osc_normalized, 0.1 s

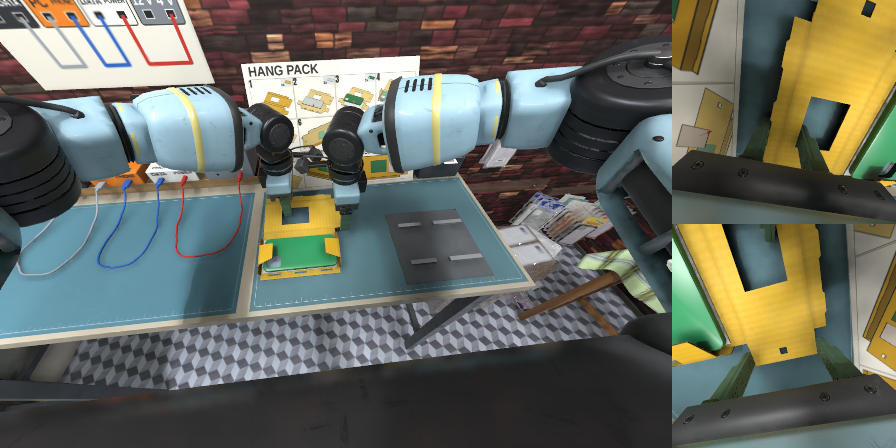R 553 -62 30, 11 0 -99, 99 -1 11, 85. L 594 73 15, 0 0 -100, -100 0 0, 36. Base. Head -6 52. Camera 190 -8 440, 61 -7 -79, -11 -99 0

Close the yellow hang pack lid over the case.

[0.000, 0.000, 0.000, 0.000, 0.000, 0.000, -0.48, 0.000, 0.000, 0.000, 0.000, 0.000, 0.000, 0.44, 0.000, 0.000, 0.000, 0.000, 0.000]
